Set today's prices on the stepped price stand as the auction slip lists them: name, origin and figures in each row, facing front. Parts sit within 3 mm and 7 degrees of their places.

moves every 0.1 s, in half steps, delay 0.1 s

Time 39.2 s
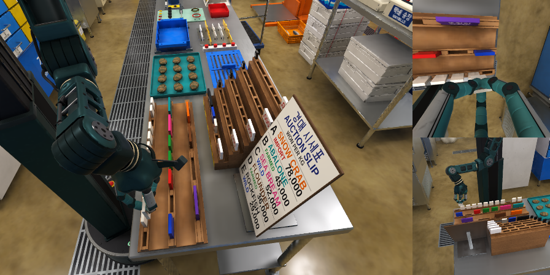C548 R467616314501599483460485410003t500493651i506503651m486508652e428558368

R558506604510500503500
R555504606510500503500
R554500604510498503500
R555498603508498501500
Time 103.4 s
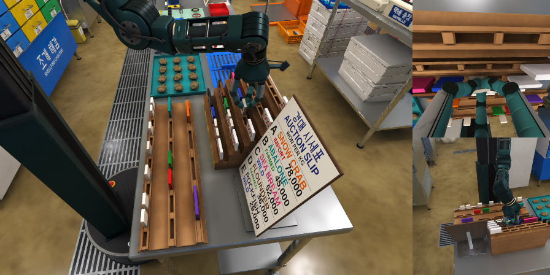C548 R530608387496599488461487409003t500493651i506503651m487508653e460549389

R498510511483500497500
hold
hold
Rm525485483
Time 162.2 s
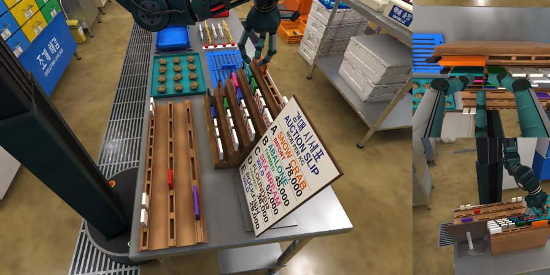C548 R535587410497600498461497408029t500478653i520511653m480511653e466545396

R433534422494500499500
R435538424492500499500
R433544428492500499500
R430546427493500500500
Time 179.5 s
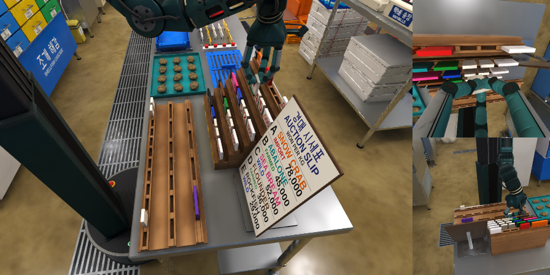C548 R542584388496598481461481410003t500493650i506503651m487508652e473538390

R570510521
R549512506
R524510500
hold
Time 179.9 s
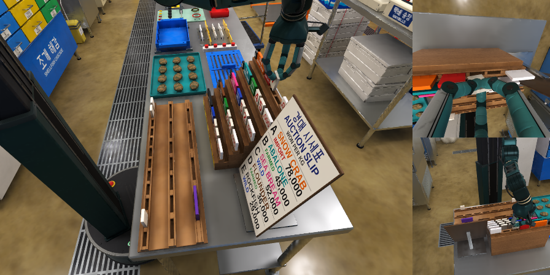C548 R553586390495598482462481410003t500493650i506503651m487508652e483525391

hold
R500500500500500497500
R500500500
hold
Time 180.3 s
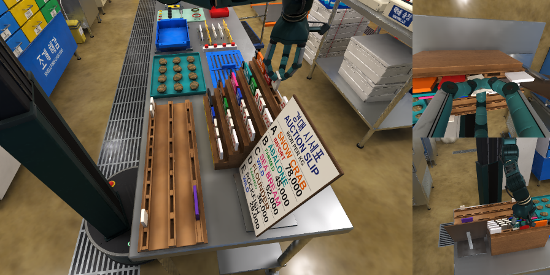C548 R553586391497598482462482409003t500493650i506503651m487508652e482526391

hold
R496500495
R495502494
R495508494500502500500
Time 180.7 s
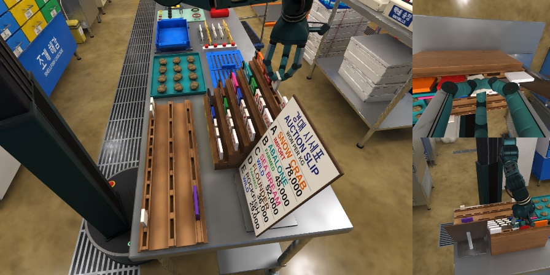C548 R552587390497598482462482409003t500493650i506503651m487508652e482526391

R498514494
R501512492
R502506489
R502504496490500497500
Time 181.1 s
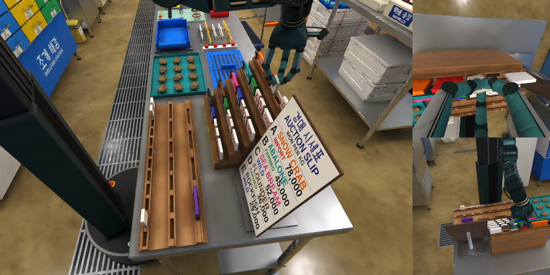C548 R552589388496598482461482410003t500493650i506503651m487508652e482526390

R500508507480500497500
R497516517473500497500
R496518518473500497500
R498514511483498497500
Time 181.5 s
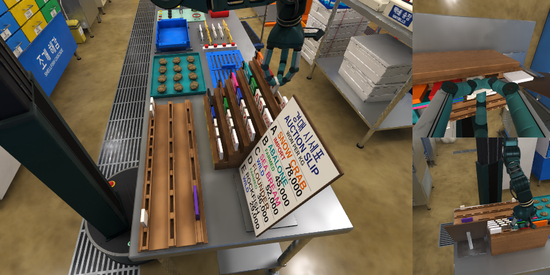C548 R552591390498594466460469414003t500493650i506503651m487508652e480529396

R501504504
hold
R499502498500500500500
Rt500514492i480488485
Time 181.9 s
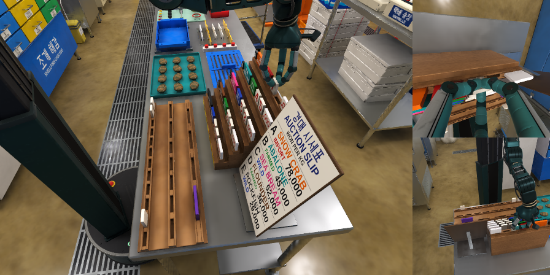C548 R552591391499593464461467414003t500493650i505503651m486508652e480530397

R500502500t500508495i487493490m518490489
Rt500495500i501501498m505497496
Rt500487502i512507501m496502500
Rt500485502i513508502m495503500
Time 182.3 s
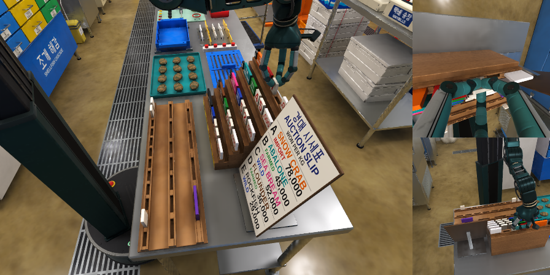C548 R552592391499593464461466414008t500489650i508505650m485508652e480530397

Rt500486503i514508503m495503501
Rt500495501i507504502
Rt500500501i501501500m499500500
R500496500t500502500
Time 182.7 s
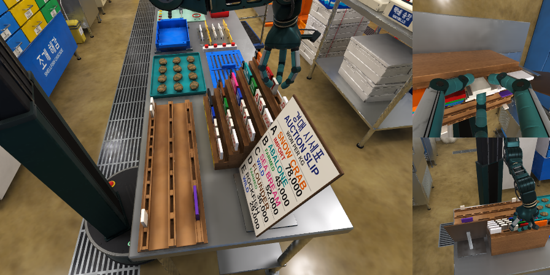C548 R552592391499593464461466414029t500477653i520512653m481511653e480530397

R496480498
R494464495
R490452493
R483452487t500499499i501500500m499501500
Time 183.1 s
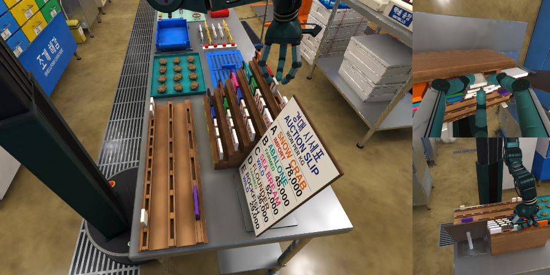C548 R551585390499593464461467414027t500478653i519511652m481511652e478532397

R467478475498502501500t500499500
R448508459497502500500t500499500
R429528443497500500500
R419534433497500500500
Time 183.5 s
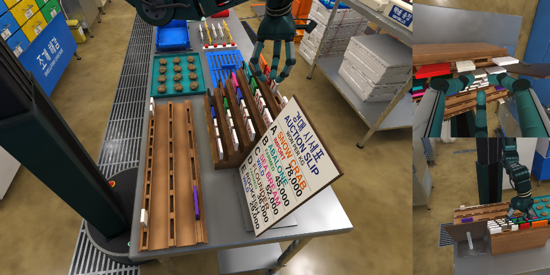C548 R541585382500593463460466415029t500477653i520511652m480511652e470541393

R415534428496500501500
R418532428494500499500
R419534430494500499500
R422536430494500499500
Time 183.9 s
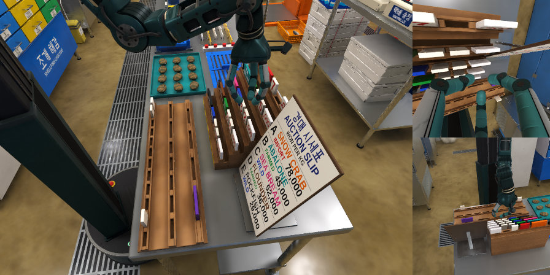C548 R524592367501592460460464416029t500477653i520511652m480511652e454553388

R422534430
R422530430494500499500
R423530432494500499500
R423532432494500499500
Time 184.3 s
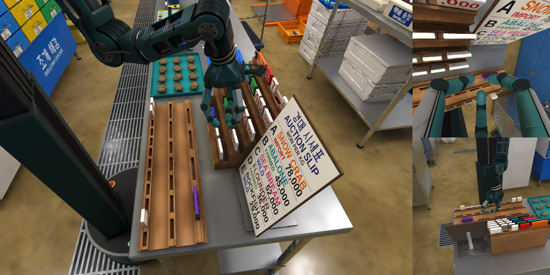C548 R507598353502590457460462417029t500477653i520511652m480511652e440559386

R425536434494500499500
R426538433
R425538431496500498500
R422536430496500498500
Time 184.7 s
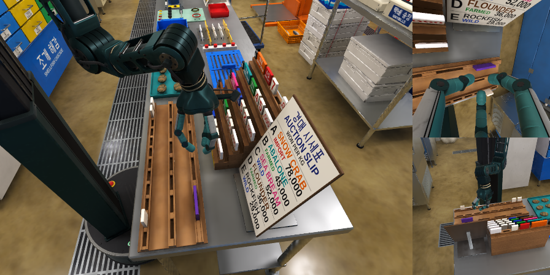C548 R492606338504589455459460418029t500477653i520511652m480511652e429562385

R421536432494500499500
R421536432494502499500
R420538434494502499500
R420538437494500499500
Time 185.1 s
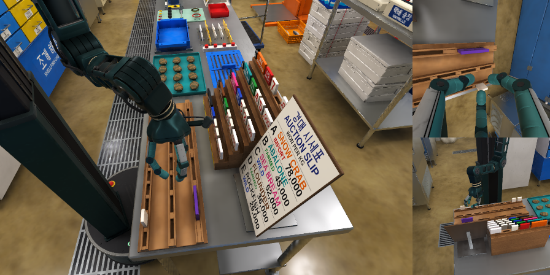C548 R475614324505588452458458419029t500477653i520511652m480511652e421564386

R424540439
R432540441497500500500
R451540457
R470536475
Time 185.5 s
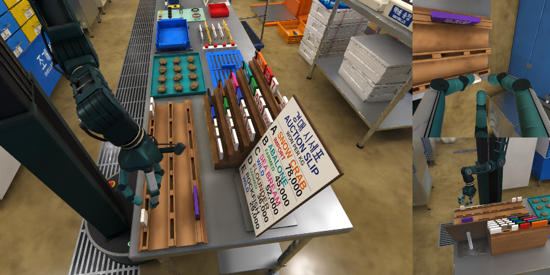C548 R461622312506587451458457420029t500477653i520511652m480511652e418564384

R485522489
R495508496
hold
hold
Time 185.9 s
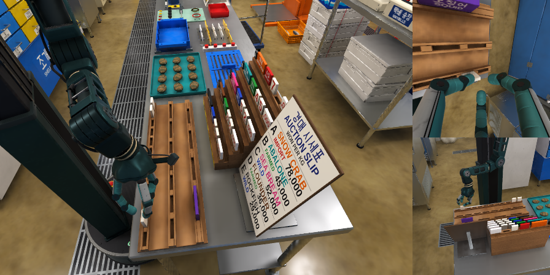C548 R459625311505587451458457420029t500477653i520511652m480511652e418564384

R499518498
R498536497
R499544498
R500540500t500503500i498499500m502499500
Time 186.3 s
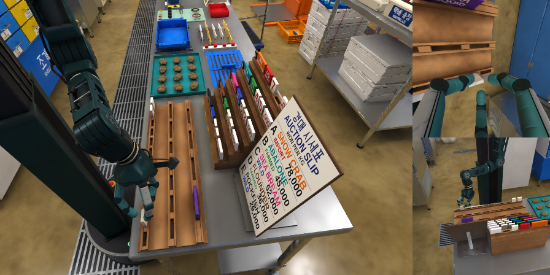C548 R459631311505587451458457420029t500477653i520511652m480511652e418564383

R500528500t500505500i496498500m504498500
R500512500t500505500
Rt500505500i496498500m504498500
Rt500505500i496498500m504497500
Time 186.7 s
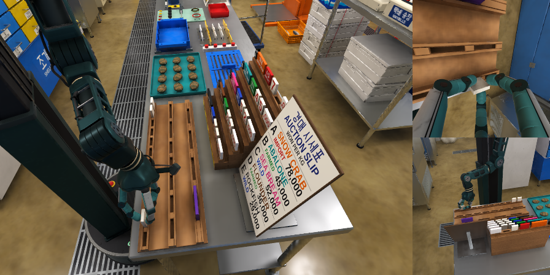C548 R459635311505587451458457420020t500483653i516509652m484509652e418564382

Rt500505500i496498500m504498500
Rt500505500i496498500m504497500
Rt500505500i496498500m505497500
Rt500500499i495497500m500500499
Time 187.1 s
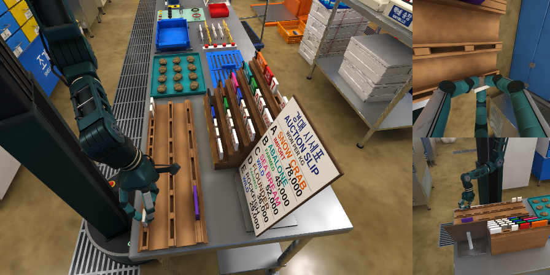C548 R459635311505587451458457420012t500488653i513507653m487508653e418564382

Rt500505497i495497497m507496496
Rt500512493i486492491m516491490
Rt500518490i480489485m525486484
Rt500517491i481489486m526485482
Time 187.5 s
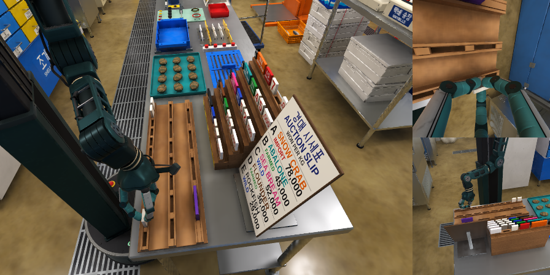C548 R459635311505587451458457420004t500492650i507504650m487508653e418564382

R500488500t500514492i483491488m527484481
R500478500i484492489m525485482
R500482500i484492489m525485483
Ri484492489
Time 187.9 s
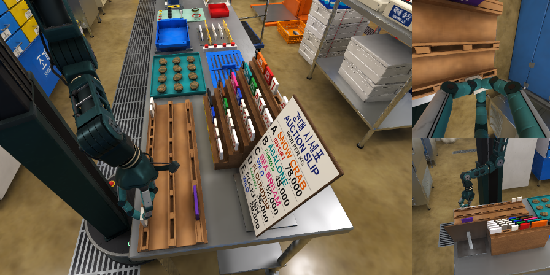C548 R459632310505587451458457420003t500493650i507504650m487508652e418564383

Ri484493489
Rt499513492i484493489m525485482
R500496500t499513492i484493489m525485482
R500480500t499513492i484494490m525484482
R501458502t499513493i484494490m525484482
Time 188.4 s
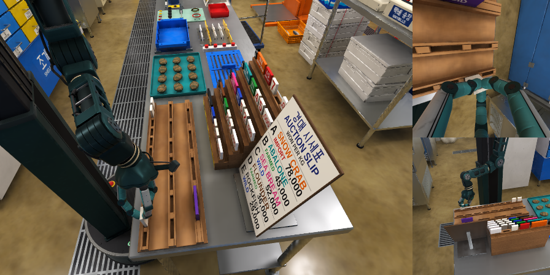C548 R459630310505587451459457420003t500493650i507504650m487508652e418564383

R510432510t499513493i484494490m525484482
R523414521503500500500t499513493i484494490m525484482
R543420535504500502500t499513492i484495490m526484481
R565436549504500502500t499513492i484495490m526484481
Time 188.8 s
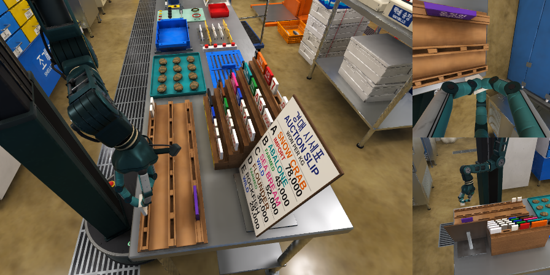C548 R463615315505587452459458419003t500493650i507504650m487508652e419564384

R581454560504500502500t499512492i483495490m526484481
R586466564504500502500t498512492i484496490m526484481
R585470566507500502500t498512493i484496491m526484481
R584468565t498512493i484496491m526483481
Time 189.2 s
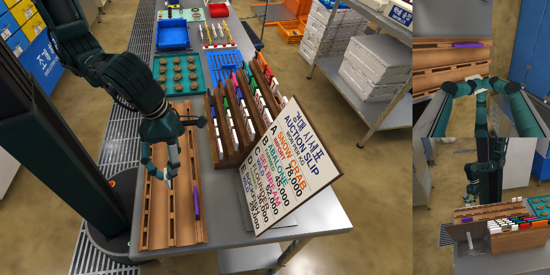C548 R480606328503589454459459418003t500493650i507504649m487508652e425563384

R582468564506500501500t498512493i484497491m526483481
R580468563507498502500t498512493i484497491m526483480
R583466563507498502500t498512493i484497491m526483480
R583466566507500502500t498512493i484497491m526483480
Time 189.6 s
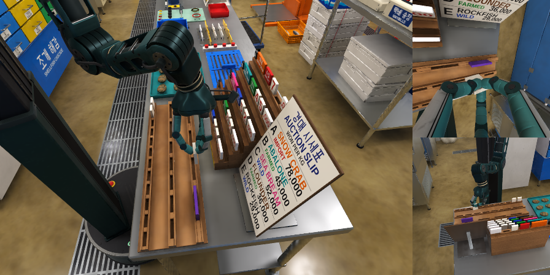C548 R498600341502591458461462416003t500493650i507504649m487508652e436560383

R583466570506500501500t498512493i484498492m526483480
R585466572506500501500t498512493i485498492m526483480
R583464570506500501500t498512493i485498492m526483480
R584462568508500501500t498511493i485498492m527483479
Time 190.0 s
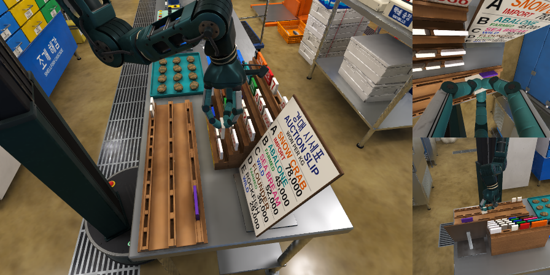C548 R515592356500592461461464415003t500493650i507504650m487508652e450555384

R583466566t498511493i485499492m527483479
R581470567506498501500t498511493i485499492m527483479
R581472567506498501500t500514491i483490487m525486483
R583474563506500501500
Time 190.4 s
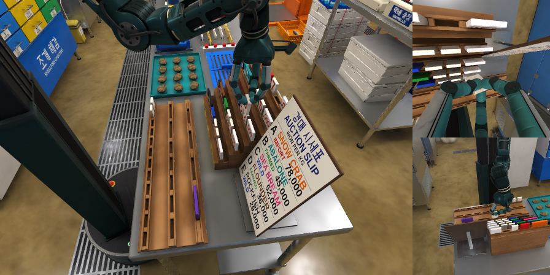C548 R533586370499594465462467414003t500493650i507504649m487508652e465545387

R586488551
R586502536503500500500
R571510520
R552512507
